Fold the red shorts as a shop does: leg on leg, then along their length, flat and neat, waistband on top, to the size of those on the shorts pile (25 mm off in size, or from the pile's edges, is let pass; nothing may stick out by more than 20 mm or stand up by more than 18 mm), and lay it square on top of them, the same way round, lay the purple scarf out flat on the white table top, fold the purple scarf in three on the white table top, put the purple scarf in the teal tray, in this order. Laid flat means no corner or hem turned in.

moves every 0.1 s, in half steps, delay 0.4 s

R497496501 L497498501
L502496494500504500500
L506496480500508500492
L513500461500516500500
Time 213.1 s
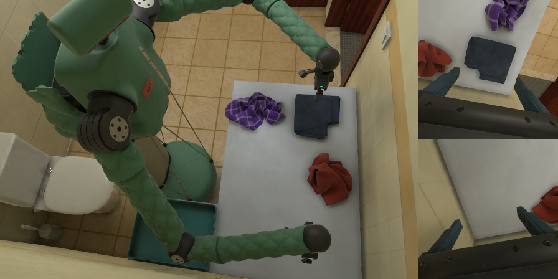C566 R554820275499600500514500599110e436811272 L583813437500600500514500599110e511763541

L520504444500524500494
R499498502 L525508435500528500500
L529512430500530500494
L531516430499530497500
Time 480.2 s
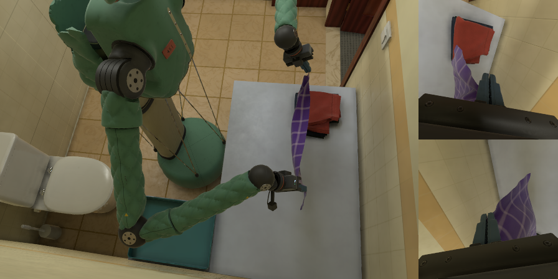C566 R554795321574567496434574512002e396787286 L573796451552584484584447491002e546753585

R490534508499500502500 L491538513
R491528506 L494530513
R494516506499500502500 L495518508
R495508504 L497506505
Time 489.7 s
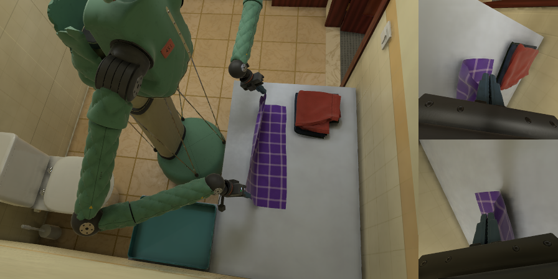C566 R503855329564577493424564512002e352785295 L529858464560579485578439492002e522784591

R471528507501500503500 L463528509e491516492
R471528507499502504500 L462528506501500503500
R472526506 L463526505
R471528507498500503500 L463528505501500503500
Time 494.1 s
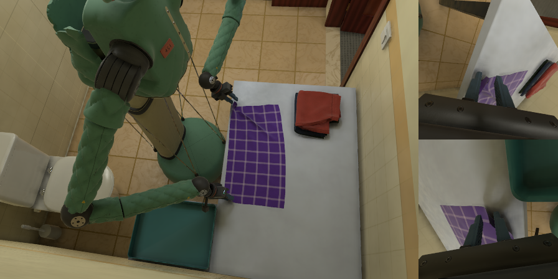C566 R482880332557582491419558511023e340787303 L491880466560579486580440508026e502806587

hold
hold
R492490502 L500492519498500499500
R483482503 L499484535
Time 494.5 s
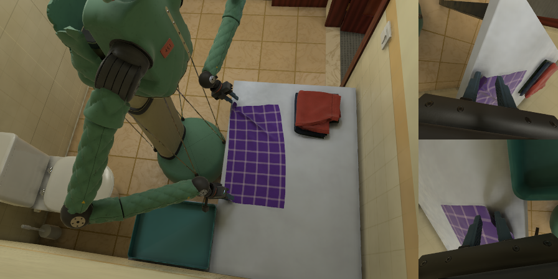C566 R482879332557582491419558511026e340786302 L491879466560579487580440507030e502805587

R475470505e481476492 L499476542502504501500
R471460505500500500504 L502472544504508505505
R478454505502504504500 L504466538509514508500
R491454506506508506500 L507464529514520512504e531450525
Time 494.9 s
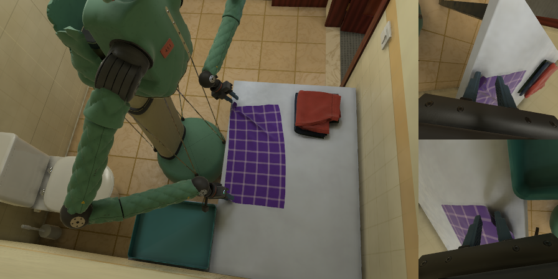C566 R482879332557582491419558511026e340785302 L491878468560579486580440508030e502804589

R498454511507510507500 L515466521516522513500
R500454514509512508500 L521466516514520512500
R500452519511514509500 L524466511514520512500
R499454523509512508500 L523466508514520512500
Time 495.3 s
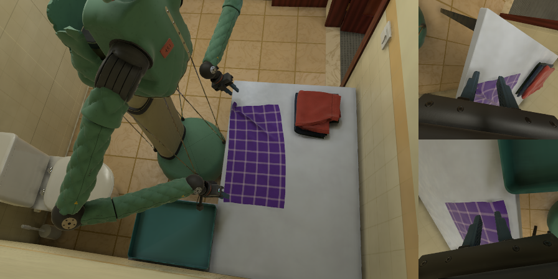C566 R476871333556582491419557513027e336778299 L492872476557581485582443501035e503795598

R501464520506508506500 L518474505511516509505
R503474514504506505500 L513480502507510507500
R500484507 L509488501
L502496501500502500497
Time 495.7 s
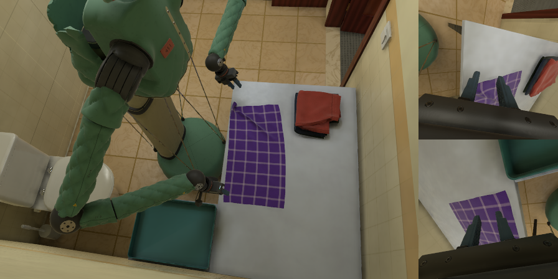C566 R477862335550586492417550524030e338775296 L496865479547587487585451481034e510785601

L499498502500500500500
hold
hold
hold
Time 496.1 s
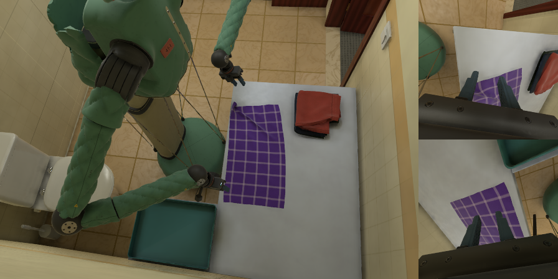C566 R477856338547588493416547529030e339775295 L499861480541590488586457472039e514781602

hold
hold
R501498503
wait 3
R503498517502504501500 L507500500502506501500
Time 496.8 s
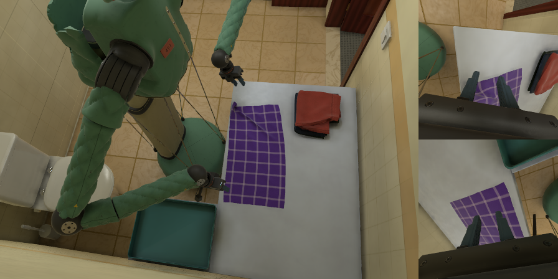C566 R477856338547588493416547529030e339775295 L500861480541590488586457472036e514781602

R506498535505510503504e506554530 L518500498503512502500
R511498557507516504500 L532500495507518504500e532476492
R514498574507520507500 L540500493510524507504
R516500585509524508500 L544498491512528508500
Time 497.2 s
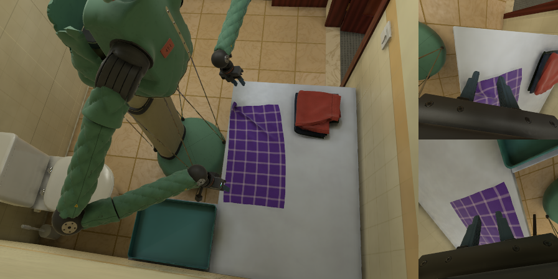C566 R477856338546588493416546529030e339775295 L500861480541590488586457471036e514781602

R518500586512524508500 L543500490512530510500
R516498589512526508500 L543498490512530510500
R515498586511526509500 L540498490513530509500
R514498588511526509500e543592595 L538498489513530509500
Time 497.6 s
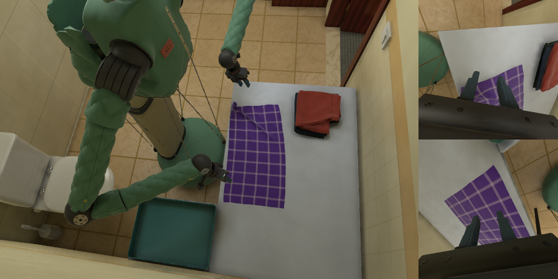C566 R480857351542590492419541542034e341790305 L507861478536593488582463456037e520776600

R515500584512524508500 L536500488511530509500
R514500585512524508500 L535498490511530509503
R513498587512524508505 L535498490513530509500
R513498587511526509500 L534498489513530509500
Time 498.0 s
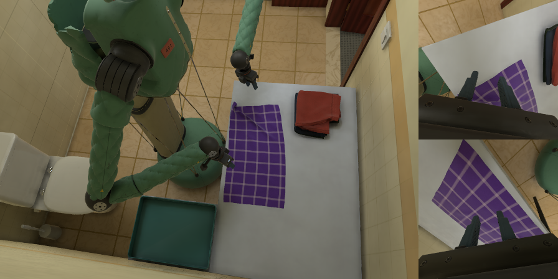C566 R484857370534594492427532561034e348811322 L516862475527596490571474435040e527771597

R509500585509526508500e542558604 L531500489512530508497e537478469
R508500586510524507500 L528498490510528507500
R506500585510524507500 L527498489508526505500
R505500584508524505500 L525500488506524506507
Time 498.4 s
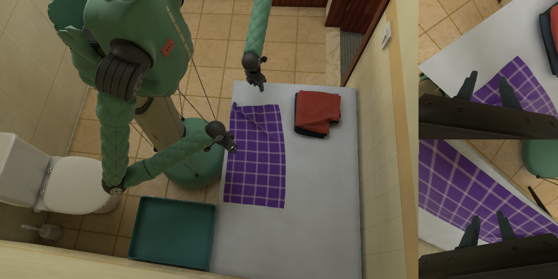C566 R488857388528596495438522575034e356827342 L525862473518598494556485419043e534766593

R505502584507524504500 L526502486506522506500
R505504584506526506500 L523504484506522506500
R502506585507526507500 L523504484504522505500
R501508589508526505500 L521508483504522505500
